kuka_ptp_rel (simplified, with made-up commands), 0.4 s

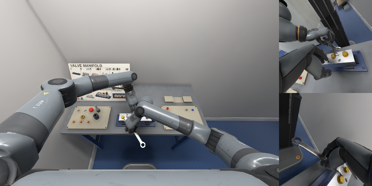R joints 27 26 -58 102 70 -74 -61, 359 40 75, -3 -2 -100, -53 85 0, 15, tips 17 31 124, 25 62 125, 6 63 125, -14 43 56. L joints 67 29 -82 67 116 -79 -110, 506 58 108, 0 0 -100, 88 47 0, 32, tips 17 -23 123, 26 -71 125, 6 -71 124, -13 -40 67. Torso joints 868. Base. Head 0 52. Camera 125 -1 752, 62 0 -78, 0 -100 0

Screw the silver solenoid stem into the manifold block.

R: PTP_REL {A1 -0.89, A2 1.23, A3 0.09, A4 1.85, A5 -0.22, A6 -0.04, A7 0.31}
R: GRIP(0.0)
L: PTP_REL {A1 0.04, A2 0.14, A3 -0.05, A4 0.40, A5 -0.04, A6 0.14, A7 0.25}
L: GRIP(31.7)
